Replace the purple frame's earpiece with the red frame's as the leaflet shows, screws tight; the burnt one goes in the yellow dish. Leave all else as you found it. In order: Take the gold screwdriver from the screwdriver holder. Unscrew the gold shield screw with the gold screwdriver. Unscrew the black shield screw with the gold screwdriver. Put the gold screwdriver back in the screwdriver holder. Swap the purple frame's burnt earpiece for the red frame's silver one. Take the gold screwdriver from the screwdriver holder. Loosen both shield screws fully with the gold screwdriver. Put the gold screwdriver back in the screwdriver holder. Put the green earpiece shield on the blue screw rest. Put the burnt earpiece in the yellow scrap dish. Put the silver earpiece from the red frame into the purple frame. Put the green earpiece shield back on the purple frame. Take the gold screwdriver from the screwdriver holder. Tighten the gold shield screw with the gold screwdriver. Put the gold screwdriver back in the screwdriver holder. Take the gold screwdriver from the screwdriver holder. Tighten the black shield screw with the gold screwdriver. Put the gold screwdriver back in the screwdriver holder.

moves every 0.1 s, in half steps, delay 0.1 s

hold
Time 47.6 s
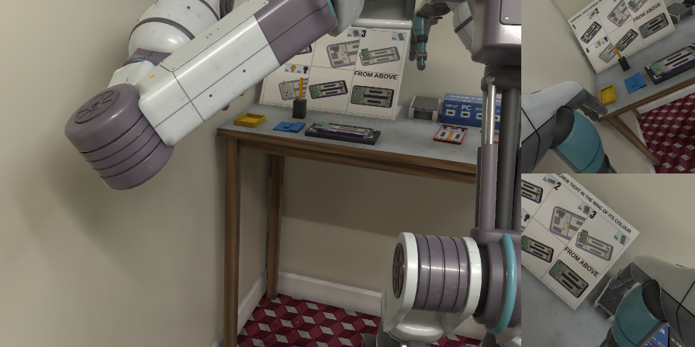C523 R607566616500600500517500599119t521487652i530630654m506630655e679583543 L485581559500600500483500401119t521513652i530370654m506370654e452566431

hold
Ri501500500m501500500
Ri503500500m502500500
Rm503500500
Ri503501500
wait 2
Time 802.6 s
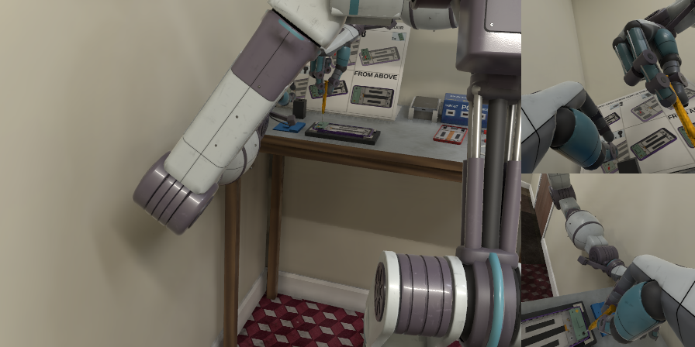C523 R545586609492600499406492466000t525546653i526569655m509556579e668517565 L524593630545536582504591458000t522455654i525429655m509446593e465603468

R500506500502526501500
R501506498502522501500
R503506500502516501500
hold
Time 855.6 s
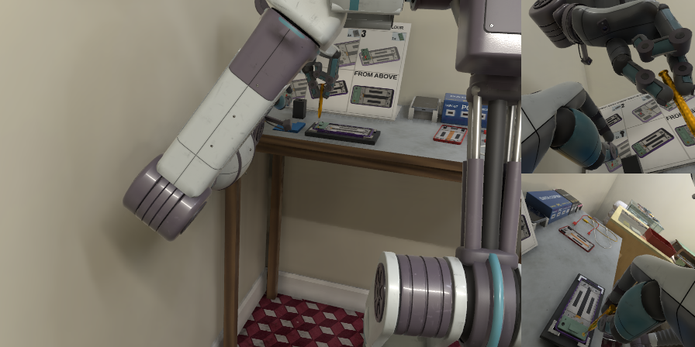C523 R541585597506600494592492461000t524547653i526570655m509556579e608503566 L521594622545536582504591458000t522455654i525429655m509446593e463602460

R500504500499486502500
R500504500500480500500
R501504498500474500500e504498501
R501504498500470500500e509504501
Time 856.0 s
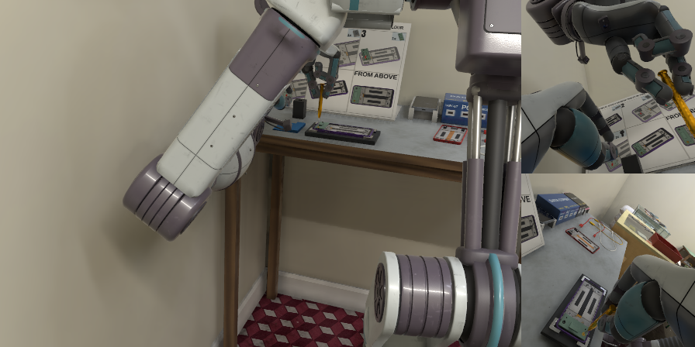C523 R541585597506600494595492469000t524547653i526570655m509556579e608502566 L521594622545536582504591458000t522455654i525429655m509446593e463602460

R501504498500468500500e510504502
R500504500500466500500e510504502
R498504499500466500500e512506504
R498504499500464500500e517508504
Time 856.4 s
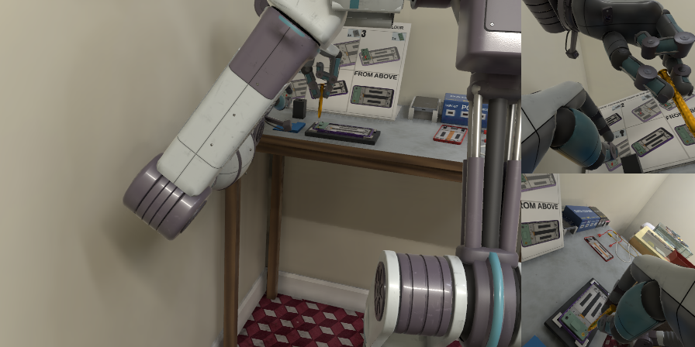C523 R541585596508600496599492492000t524547653i526570655m509556579e611503567 L521594622545536582504591458000t522455654i525429655m509446593e463601460

R500504500500464500500e519510504
R500504500500466500500e521512505
R500504500502466501500e522512503
R500504500500466500500e525514506
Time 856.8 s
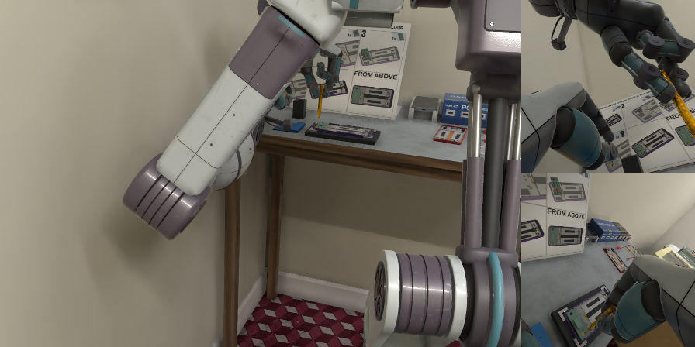C523 R541585597508600498598492517000t524547653i526570655m509556579e614504567 L521594622545536582504591458000t522455654i525429655m509446593e463601460

R500504500500466500500e527514504
R501506498500466500500e529520503
R500500500502464501500e532516503
R503502500502466501500e532520503
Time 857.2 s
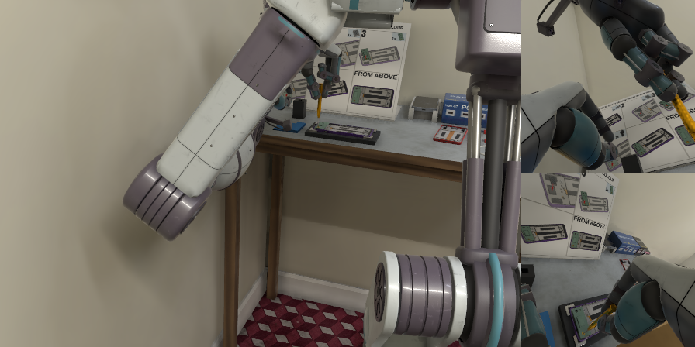C523 R541586597509600500591492542000t524547653i526569655m509556579e620507568 L521594622545536582504591458000t522455654i525429655m509445593e463601460

R501502498500466500500e532524503
R500502500500466500500e533524501
R499502502502466501500e535526502
R499502502502466501500e538522502
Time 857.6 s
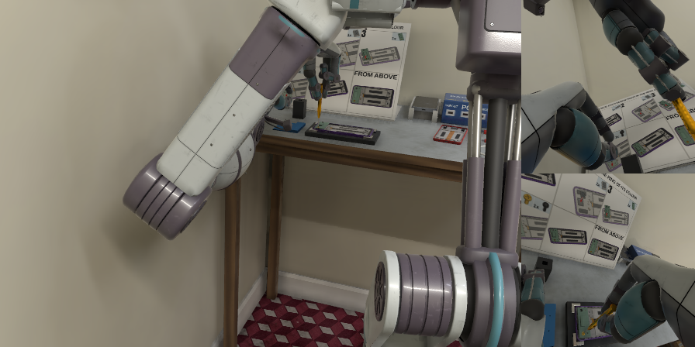C523 R542586597508600502577492564000t524547653i526569655m509556579e627512569 L521594622545536582504591458000t522455654i525429655m509445593e463601460

R500502500500466500500e536512501
R500496500500466500500e537508499
R501498498499466502500e540516499
R503502500499466502500e542512500
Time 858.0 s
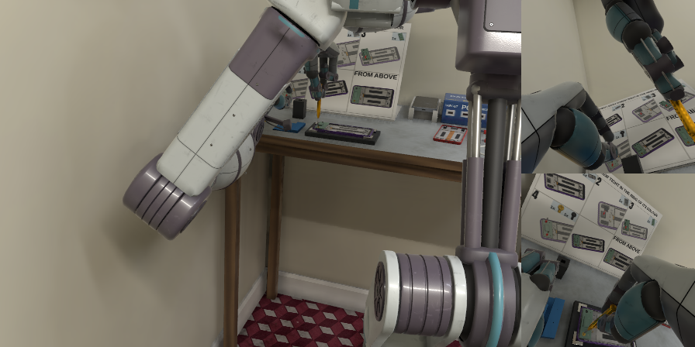C523 R541586597508600505558492581000t524547653i526569655m509556579e634515569 L521594622545536582504591458000t522455654i525429655m509445593e463601460

R502502501502466501500e542510500
R502500501502466501500
R501500498499466502500
R502498501499466502500
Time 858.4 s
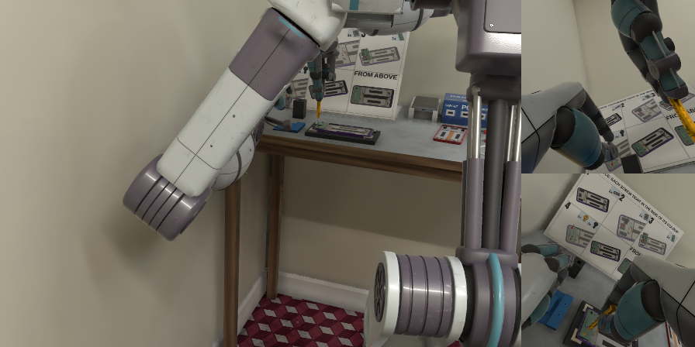C523 R542586597506600506535492593000t524547653i526569655m509556579e642517569 L521595622545536582504591458000t522455654i525429655m509445593e463602460

R502500501500466503500
R502500501500468503500
R502500501499466502500
R502500501500466500500
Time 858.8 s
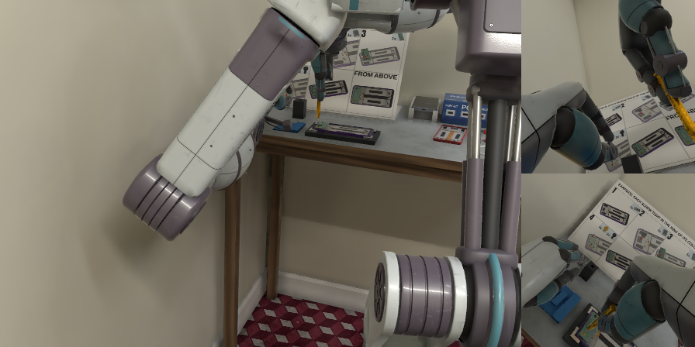C523 R542586597504600508511492599000t524547653i526569655m509556579e650513569 L521594622545536582504591458000t522455654i525429655m509445593e463602460

R502500501499466502500e542498493
R500500500499466502500e546516490
R502500501500466503500
R502502501500466503500
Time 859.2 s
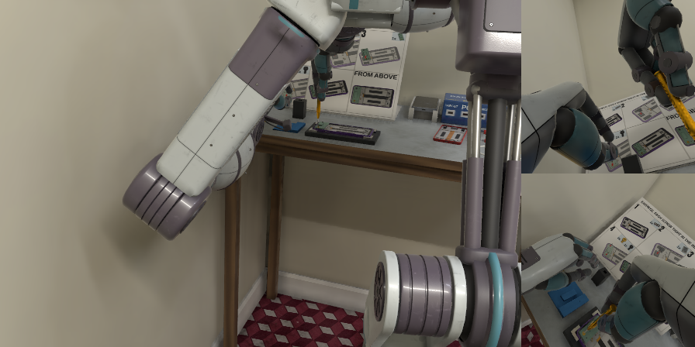C523 R542586597503600508485492599000t524547653i526569655m509556579e659512567 L521594622545536582504591458000t522455654i525429655m509445593e463601460

R500498500499466502500
R500498500499466502500
R502496501499466502500
R502496501499466502500
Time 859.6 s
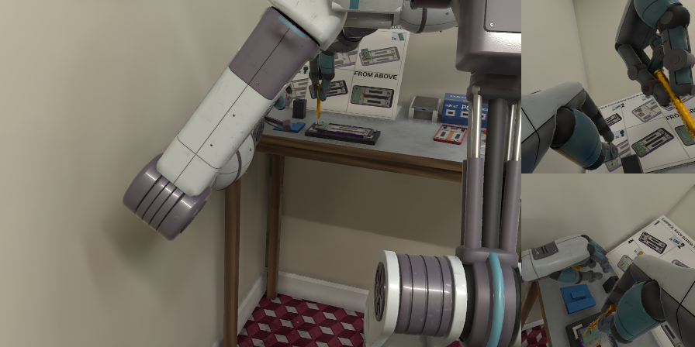C523 R542586597500600509460492592000t524547653i526569655m509556579e666511566 L521594622545536582504591458000t522455654i525429655m509445593e463601460

R500496503499468502500
R500498503499468502500
R500496503499466502500
R500496503499468502500
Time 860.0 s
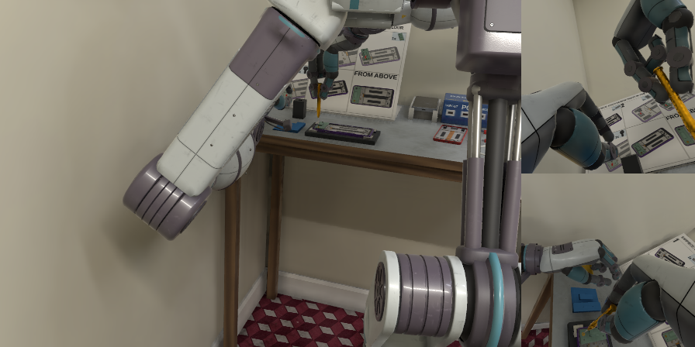C523 R541585597498600508439492579000t524547653i526569655m509556579e672507564 L521594622545536582504591458000t522455654i525429655m509445593e463601460

R500494503499472502500
R502496501499480502500
R502498501499486502500
R502498501499492502500
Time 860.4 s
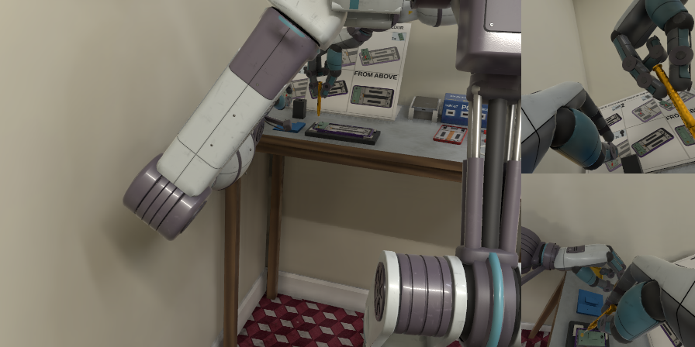C523 R541584598496600508424492565000t524547653i526569655m509556579e675504563 L521594622545536582504591458000t522455654i525429655m509445593e463601460

R499498502
hold
hold
L503500507
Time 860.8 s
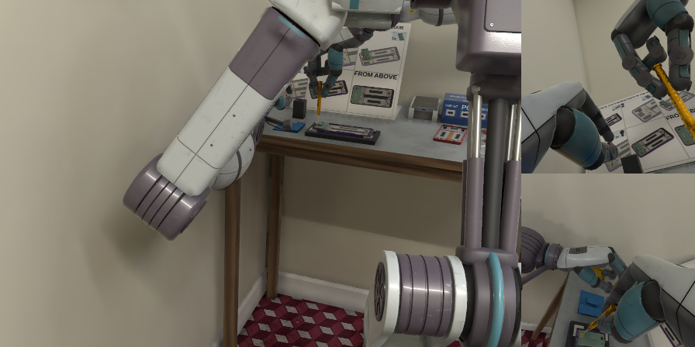C523 R541584598495600507422492562000t524547653i526569655m509556579e676503563 L521594622545536582504591458000t522455654i525429655m509445593e463601460

L505498513
Rt502518494 L507498517
L508498520
L507498522
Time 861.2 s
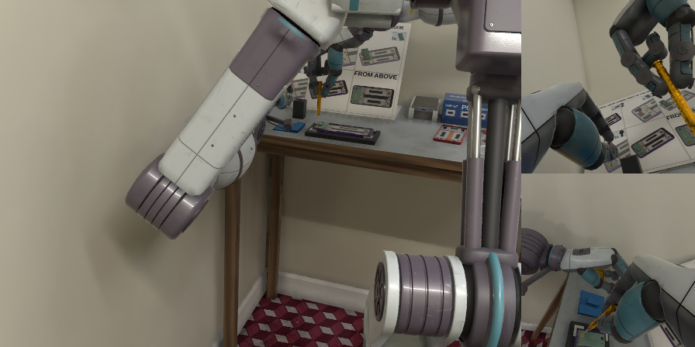C523 R541584598495600507422492562000t524547653i526569655m509556579e676503563 L522594624545536582504591458000t522455654i525429655m509445593e464602462

L507498522
L506498519
L506498516
hold
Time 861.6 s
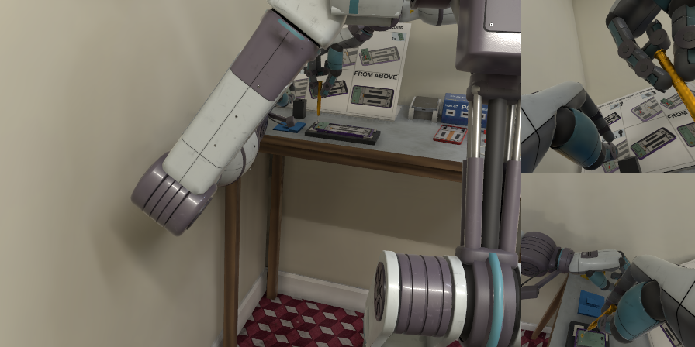C523 R541584598495600507422492562000t524547653i526569655m509556579e676503563 L524594629545536582504591458000t522455654i525429655m509445593e465603467

hold
hold
hold
R502498501
R504496505
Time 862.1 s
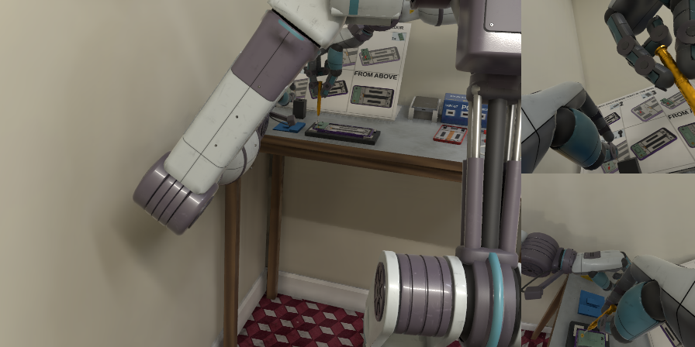C523 R541584598495600507422492562000t524547653i526569655m509556579e676503563 L524594630545536582504591458000t522455654i525429655m509445593e465603468

R505496511
R505498513
R506498516498502499500
R506498519
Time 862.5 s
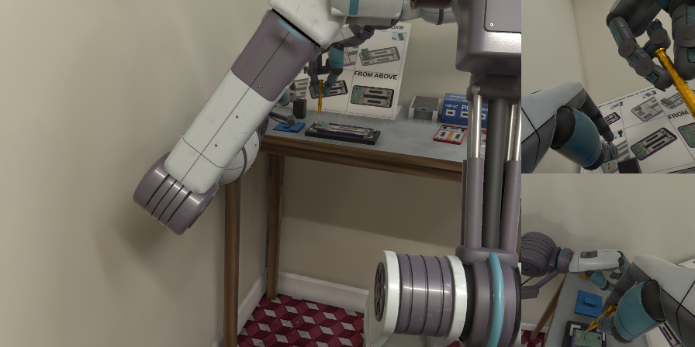C523 R542583600495600507422492562000t524547653i526569655m509556579e676502563 L524594630545536582504591458000t522455654i525429655m509445593e465603468

R507498522
R508500523
R510500521502502501500
R510502521
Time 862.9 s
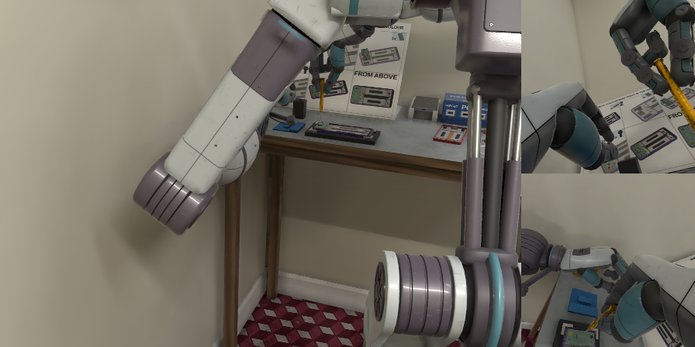C523 R544583604496600506422492563000t524547653i526569655m509556579e677501563 L524594630545536582504591458000t522455654i525429655m509445593e465603468

R507502517
R507502515
R505504511
R501504508500502500500
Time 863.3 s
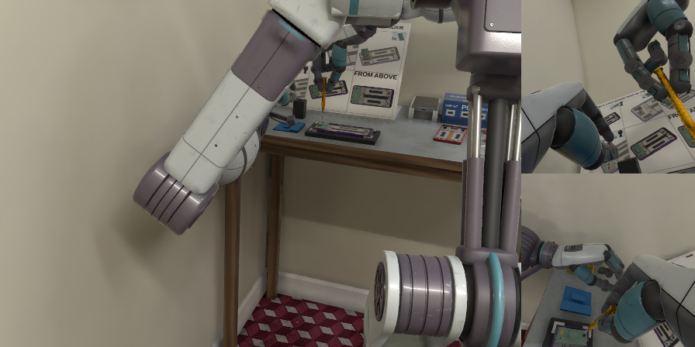C523 R546584608495600507423492563000t524547653i526569655m509556579e677502563 L524594630545536582504591458000t522455654i525429655m509445593e465603468

R499504504
R499504502
hold
hold
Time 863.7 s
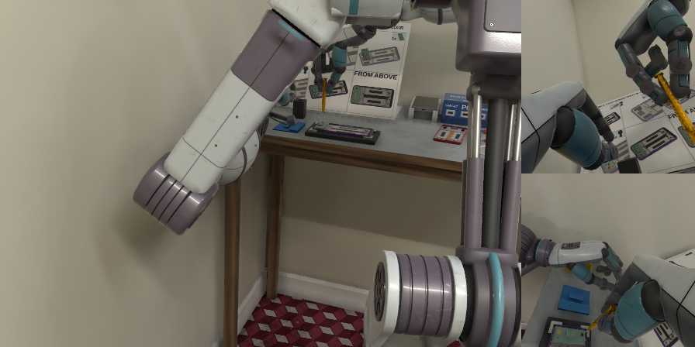C523 R546585609495600507424492564000t524547653i526569655m509556579e677503563 L524594630545536582504591458000t522455654i525429655m509445593e465603468

hold
R500500500501504498500
R501502498501506498500
R500504497501506498500
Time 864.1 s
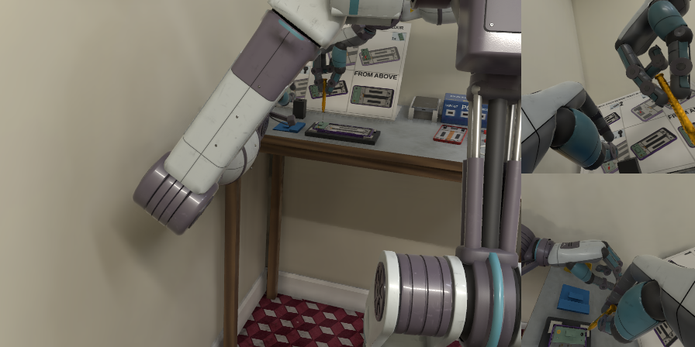C523 R546585609496600508425492565000t524547653i526569655m509556579e677503563 L524594630545536582504591458000t522455654i525429655m509445593e465603468

R501504498503504500500
hold
hold
hold
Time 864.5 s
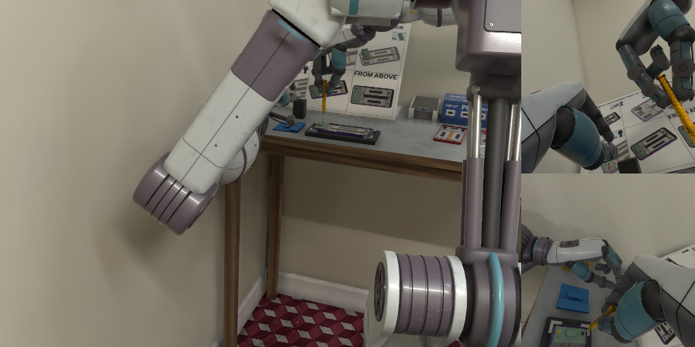C523 R546585609496600509426491567000t524547653i526569655m509556579e677504563 L524594630545536582504591458000t522455654i525429655m509445593e465603468

R500502500500502500500
R500502500498504499500
R500502500498506499500
R500502500500506500500
hold
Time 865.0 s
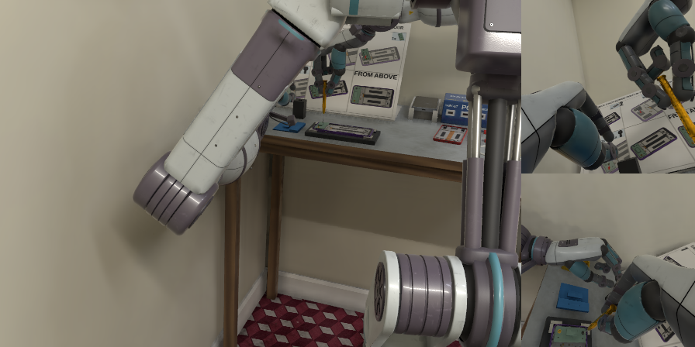C523 R546586609497600508428492569000t524547653i526569655m509556579e676504563 L524594630545536582504591458000t522455654i525429655m509445593e465603468

R500504500500504500500
R500504500
hold
hold
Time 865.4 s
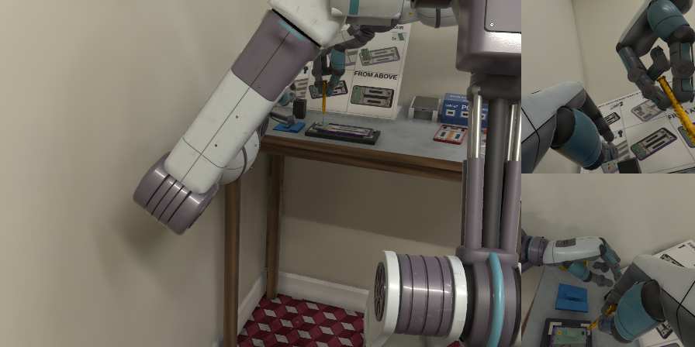C523 R546586609497600509430492571000t523547653i526569655m509556579e676505563 L524594630545536582504591458000t522455654i525429655m509445593e465603468

hold
R500504500501506498500
R500504500501512498500
R498504499500518500500
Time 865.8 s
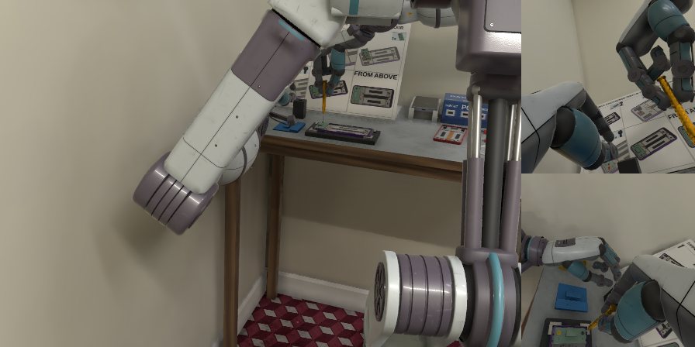C523 R546586609497600509431492572000t523547653i526569655m509556579e676505563 L524594630545536582504591458000t522455654i525429655m509445593e465603468

R498504499500524500500
R500504497500530500500
R500506500500532500500
R500506500501534498500
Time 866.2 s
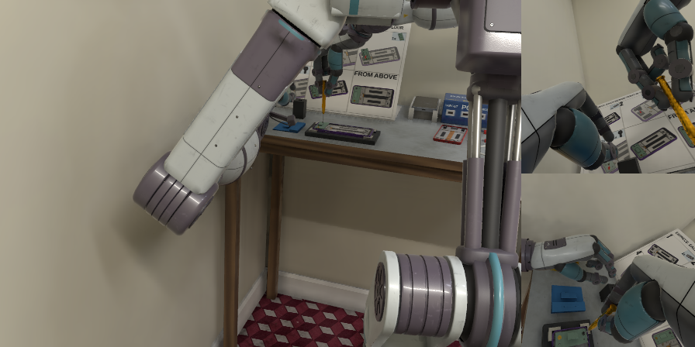C523 R546586608499600509445492583000t523547653i526569655m509556579e673508564 L524594630545536582504591458000t522455654i525429655m509445593e465603468

R498506499501534498500
R498506499500534497500 L499500502
R498506499500534497500
R498504499501534498500
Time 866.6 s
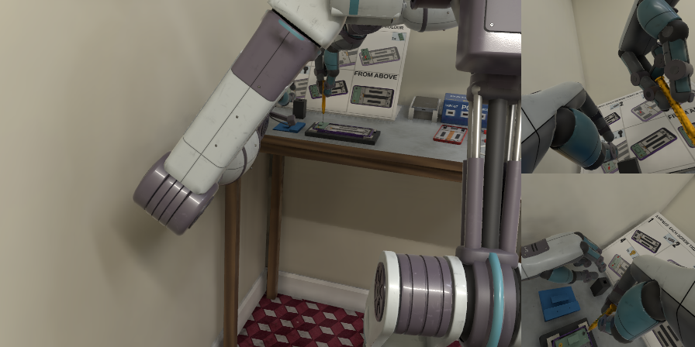C523 R546586608501600509467492594000t523547653i526569655m509556579e668511565 L524593630545536582504591458000t522455654i525429655m509445593e465603468

R500504500501534498500
R500504500498534499500
R500500500500534500500
R501500498501534498500
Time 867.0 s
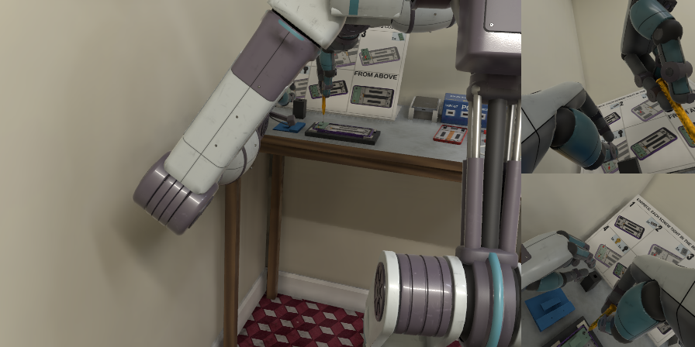C523 R546586608503600508491492599000t523547653i526569655m509556579e661513567 L524594630545536582504591458000t522455654i525429655m509445593e465603468

R500500500500534497500
R497500500500534497500
R497500500501534498500
R498500499501534498500
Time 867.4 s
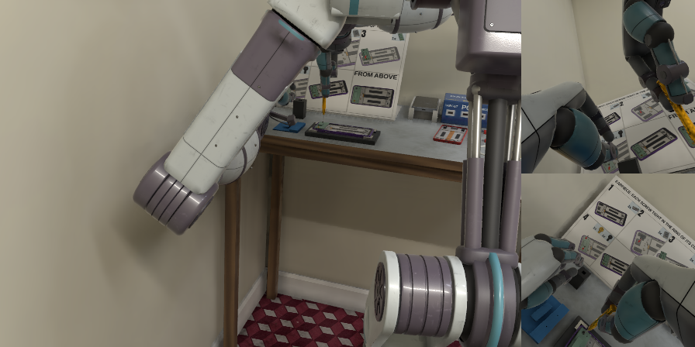C523 R546586608505600507516492598000t523547653i526569655m509556579e653515568 L524593630545536582504591458000t522455654i525429655m509445593e465603468

R498500499501532498500
R500500500500532497500
R498502499498534499500
R497500500500534500500
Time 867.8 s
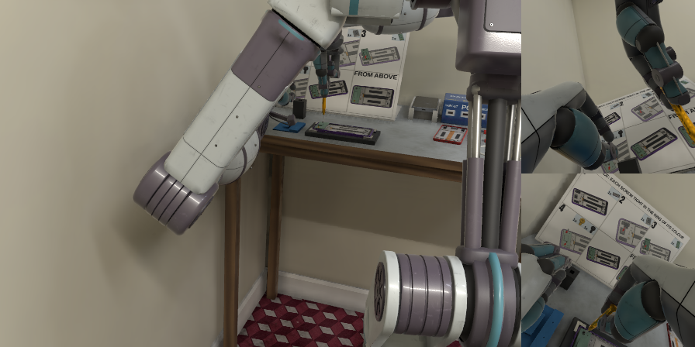C523 R546586608507600506539492592000t523547653i526569655m509556579e645518569 L524593630545536582504591458000t522455654i525429655m509445593e465603468

R497500500501534498500
R500502500500534497500
R500502500500532497500
R500500500500532500500
